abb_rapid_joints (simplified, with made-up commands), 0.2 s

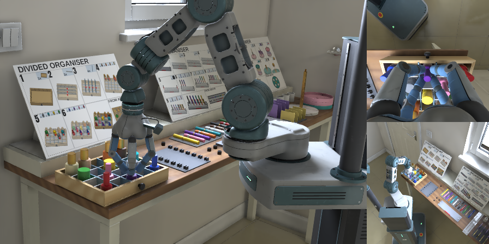R joints -34 61 18 125 0 38 -26, 480 -48 73, 0 0 -100, 100 -1 0, 22, tips 0 -21 157, 20 0 157, 0 20 158, -20 0 157. Torso joints 589. Base. Camera 512 1222 589, -13 -95 -29, -99 12 5
MoveAbsJ [-34.1,60.7,17.6,124.9,0.0,37.6,-25.9], v10, fine, tool0;
g_MoveTo 22.0;
Set_thumb [0.0,-20.9,157.5];
Set_index [20.5,0.0,157.3];
Set_middle [0.0,20.1,157.6];
Set_ring [-20.2,0.0,157.1];
Set_torso [589.1];
Set_base [0.0,0.0,0.0];

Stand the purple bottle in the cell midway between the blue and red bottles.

MoveAbsJ [-34.1,60.7,17.1,124.8,0.0,38.2,-25.9], v20, fine, tool0;
g_MoveTo 24.5;
Set_thumb [0.0,-21.5,157.5];
Set_index [21.0,0.0,157.2];
Set_middle [0.0,22.2,157.5];
Set_ring [-21.7,0.0,157.0];
